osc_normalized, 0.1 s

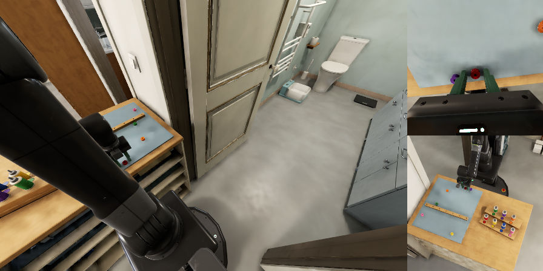R 379 -38 25, 0 0 -100, -5 -100 0, 35. Base. Head -45 48. Camera -114 -56 576, 47 -47 -74, -71 -71 0

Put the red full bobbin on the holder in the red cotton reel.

[0.000, 0.000, 0.000, 0.000, 0.000, 0.000, 0.36, 0.000, 0.000, 0.000, 0.000, 0.000]
